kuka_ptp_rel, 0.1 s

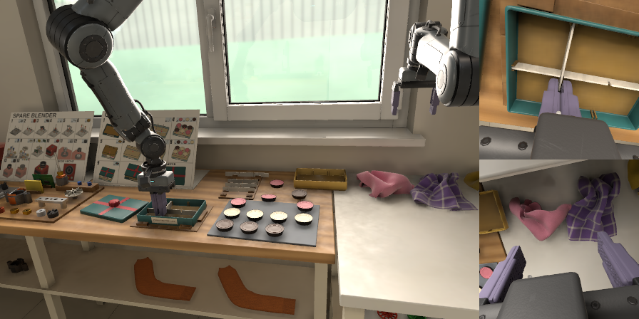R joints -17 1 0 123 8 -96 -8, 361 -262 274, 17 0 -98, 0 -100 0, 94. L joints -40 39 0 84 -34 -32 47, 101 466 29, -1 0 -100, 1 -100 0, 5. Torso joints 759. Base. Camera -700 4 488, 91 24 -33, 23 -97 -6

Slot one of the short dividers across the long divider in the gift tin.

L: GRIP(11.8)
